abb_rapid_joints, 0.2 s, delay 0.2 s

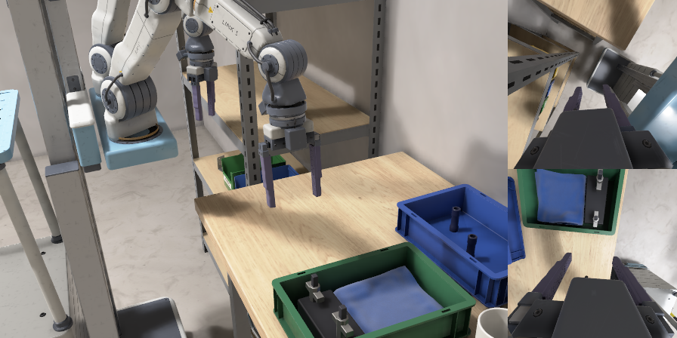R joints 62 33 85 -4 55 30, 503 -645 215, 0 -13 -99, -100 0 0, 80. L joints -50 13 125 5 42 -12, 484 -77 184, -5 -4 -100, -85 -53 6, 40. Torso joints 808. Camera 178 -1421 699, 27 85 -45, 94 -34 -6
T_ROB_R: MoveAbsJ [62.5,33.2,85.3,-4.2,54.9,29.6], vmax, fine, tool0;
T_ROB_R: g_MoveTo 79.8;
T_ROB_L: MoveAbsJ [-49.6,13.3,124.6,5.2,42.3,-12.2], vmax, fine, tool0;
T_ROB_L: g_MoveTo 40.3;
Set_torso [807.8];

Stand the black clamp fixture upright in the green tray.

Stop;
